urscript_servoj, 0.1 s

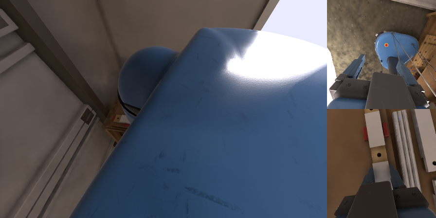R joints 84 13 97 31 -104 -76, 232 -645 852, 50 -1 -87, 1 -100 2, 45. L joints 3 -44 141 0 -97 -3, 174 220 804, 0 0 -100, 0 -100 0, 94. Torso joints 648. Base. Head -80 56. Camera 42 -69 1562, 10 -55 -83, -98 -18 0
servoj([1.4739, 0.2319, 1.6999, 0.5330, -1.8232, -1.3271]) # right
rq_move(134) # right
servoj([0.0467, -0.7701, 2.4621, 0.0015, -1.6906, -0.0439]) # left
rq_move(0) # left
set_torso([0.648])
set_base([0.000, 0.000, 0.0000])
set_head([-1.3942, 0.9782])

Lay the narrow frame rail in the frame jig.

servoj([1.4715, 0.2334, 1.6911, 0.5317, -1.8159, -1.3288]) # right
rq_move(101) # right
servoj([0.0369, -0.7685, 2.4634, 0.0005, -1.6937, -0.0342]) # left
set_base([0.000, 0.000, 0.0003])
set_head([-1.3917, 0.9781])
